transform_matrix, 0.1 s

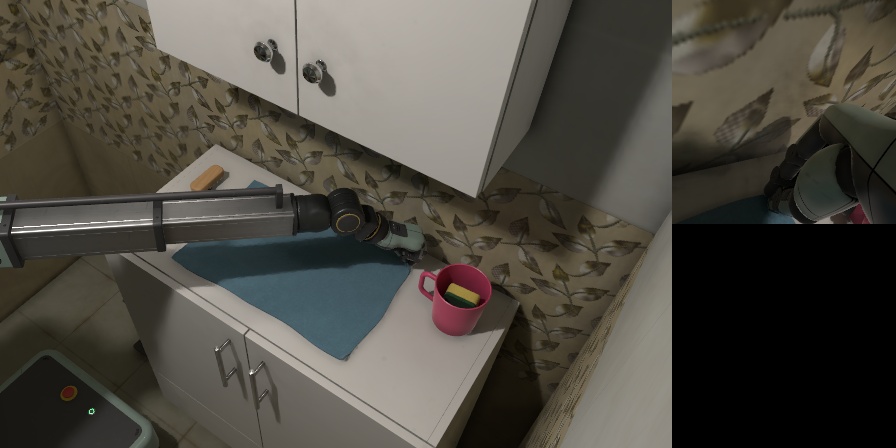R 744 -712 27, 12 -16 -98, 61 -77 20, 0, tips 15 42 124, 24 49 125, 7 51 127, -10 43 55. Camera -49 -1029 1098, 55 35 -76, 56 -83 2
matrix: 0.784 0.609 0.124 0.744 0.621 -0.768 -0.156 -0.712 0.000 0.199 -0.980 0.027; gripper: 0.000; thumb: 0.015 0.042 0.124; index: 0.024 0.049 0.125; middle: 0.007 0.051 0.127; ring: -0.010 0.043 0.055

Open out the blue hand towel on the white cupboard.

matrix: 0.784 0.608 0.125 0.747 0.621 -0.768 -0.157 -0.717 0.000 0.200 -0.980 0.023; thumb: 0.015 0.048 0.122; index: 0.023 0.048 0.124; middle: 0.006 0.047 0.124; ring: -0.010 0.042 0.060
